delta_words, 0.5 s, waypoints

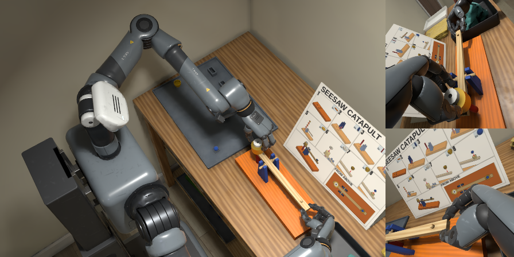R 219 1448 620, -47 37 80, 88 22 41, 7, tips 17 28 123, 24 58 125, 6 45 63, -14 43 56. L 74 1393 852, -1 100 1, -81 -2 58, 37, tips 17 -20 124, 26 -74 125, 6 -73 125, -13 -40 66. Camera 1562, -9 83 55, 99 11 0

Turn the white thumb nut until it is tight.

R right 0 tipaway 0 close 7t504516496i499485494m500500500r500500500 L near 1 ccw 47 tipright 1 open 1t500500500i500500500m500500500r500500500
